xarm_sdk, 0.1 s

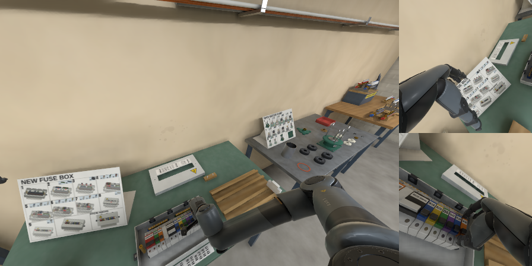R 435 -80 924, 1 0 -100, 100 7 1, 24, tips 17 19 123, 26 73 125, 6 45 63, -14 43 56. L 430 466 1301, 0 0 -100, -97 26 0, 96, tips 17 13 122, 29 -106 123, 6 -107 125, -18 -107 121. Base. Head -14 34. Camera 136 -22 1604, 80 -20 -56, -25 -97 0
right.set_servo_cartesian([435.4, -80.5, 924.2, 179.3, 0.3, 94.3])
right.set_gripper_position(212)
right.move_thumb(16.7, 18.6, 123.3)
right.move_index(25.9, 73.1, 124.7)
right.move_middle(5.6, 45.1, 63.2)
right.move_ring(-13.6, 43.0, 56.3)
left.set_servo_cartesian([430.4, 465.5, 1301.5, 179.9, 0.0, -104.9])
left.set_gripper_position(850)
left.move_thumb(16.9, 12.7, 121.9)
left.move_index(29.1, -106.0, 123.5)
left.move_middle(5.6, -107.0, 124.6)
left.move_ring(-18.0, -107.0, 121.0)
base.move(0.0, 0.0, 0.0)
head.move(-14.4, 34.3)

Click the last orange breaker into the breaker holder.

right.set_servo_cartesian([434.3, -80.5, 920.6, 179.4, 0.3, 94.3])
right.set_gripper_position(75)
right.move_thumb(19.7, 39.8, 119.2)
right.move_index(23.9, 52.0, 118.7)
right.move_middle(5.6, 45.2, 63.2)
right.move_ring(-13.5, 43.0, 56.4)
left.set_servo_cartesian([430.2, 465.4, 1301.6, 179.9, 0.1, -104.9])
left.move_thumb(16.8, 12.6, 122.0)
left.move_middle(5.6, -106.9, 124.6)
base.move(0.0, -0.1, 0.0)
